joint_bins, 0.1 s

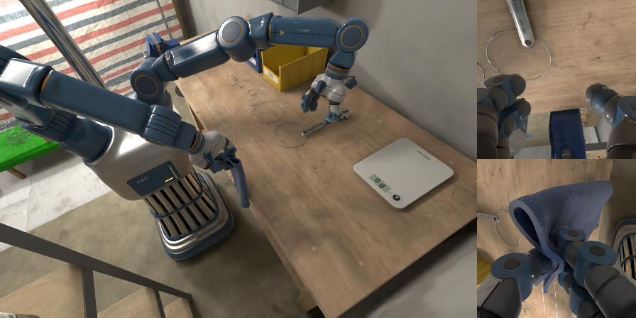R joints -38 50 4 85 6 36 129, 436 256 137, 4 52 -86, -6 -85 -52, 0, tips 0 -11 117, 20 4 117, -14 9 120. L joints 58 52 49 34 143 -101 -37, 440 572 135, 3 -34 -94, 100 -6 5, 56, tips 0 40 116, 15 -38 117, -15 -38 117. Torso joints 160. Camera 825 170 642, -58 18 -80, 47 87 -14

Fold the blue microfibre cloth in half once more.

125 133 127 122 128 129 130 0 128 128 128 128 128 128 128 128 128 128 128 128 128 128 128 128 124 128 128 128 128 128 128 128 128 128 128
